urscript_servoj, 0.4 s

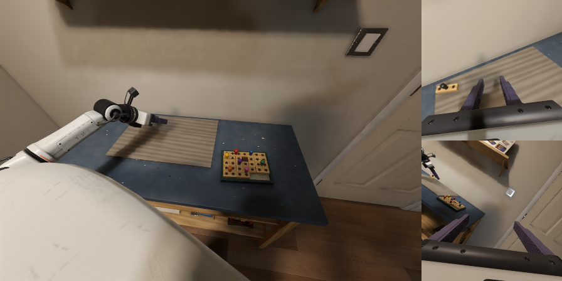R joints -37 22 66 121 -54 75 -87, 314 -398 244, 81 58 -7, 56 -72 40, 128. L joints -24 58 28 103 -122 48 5, 491 564 80, 74 8 -67, 12 -99 1, 46. Torso joints 355. Base. Head 33 46. Camera 138 44 525, 59 38 -71, 54 -84 0
servoj([-0.6492, 0.3851, 1.1591, 2.1187, -0.9419, 1.3059, -1.5245]) # right
rq_move(0) # right
servoj([-0.4251, 1.0153, 0.4867, 1.7979, -2.1253, 0.8363, 0.0921]) # left
rq_move(164) # left
set_torso([0.355])
set_base([0.000, 0.000, 0.0000])
set_head([0.5703, 0.7946])

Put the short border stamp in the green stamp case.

servoj([-0.3251, 1.0293, 0.4742, 1.6518, -2.2920, 0.9095, 0.3000]) # left
set_base([0.000, 0.000, 0.0001])
